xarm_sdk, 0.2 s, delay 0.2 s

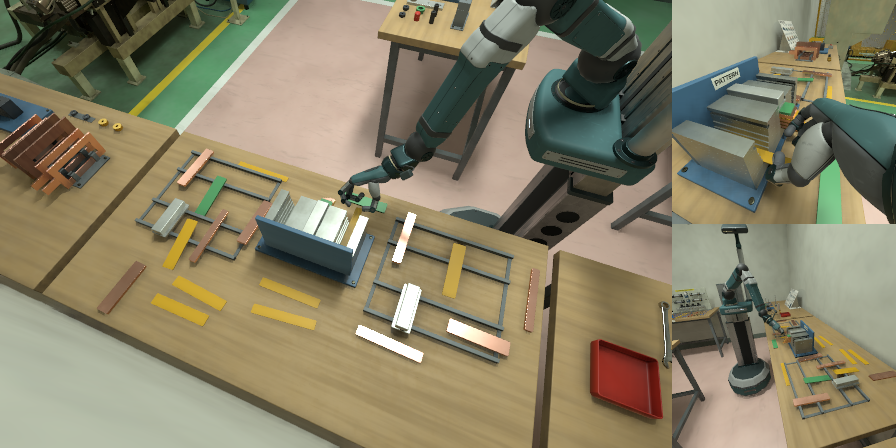R 518 436 86, 0 64 -76, 100 -1 -1, 17, tips 17 24 106, 17 70 108, 6 44 74. Base. Camera 390 901 842, 19 -46 -87, -93 -36 -1
arm.set_servo_cartesian([517.9, 436.2, 86.1, -179.5, -40.1, 89.3])
arm.set_gripper_position(154)
arm.move_thumb(17.0, 24.2, 106.2)
arm.move_index(17.1, 69.7, 107.7)
arm.move_middle(6.4, 43.5, 74.3)
base.move(0.0, 0.0, 0.0)

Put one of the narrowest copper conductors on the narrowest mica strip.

arm.set_servo_cartesian([517.7, 436.4, 86.2, -179.6, -40.1, 89.3])
arm.set_gripper_position(152)
arm.move_thumb(17.0, 23.8, 106.5)
arm.move_index(17.1, 69.9, 107.8)
arm.move_middle(6.4, 43.6, 74.4)
base.move(-12.6, 0.0, -0.3)
